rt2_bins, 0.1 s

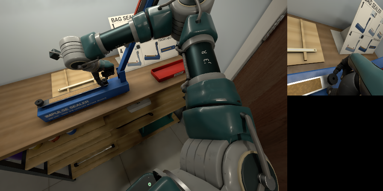R 548 -156 98, 0 2 -100, 63 -78 -1, 20, tips 14 23 125, 15 72 125, 7 43 71, -9 40 62, -21 40 55. Base. Camera 114 -51 470, 51 -40 -77, -62 -79 0

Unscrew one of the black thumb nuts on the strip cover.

0 128 128 128 128 129 86 207 128 128 128 128 127 128 128 128 128 128 128 128 128 128 128 128 128 128
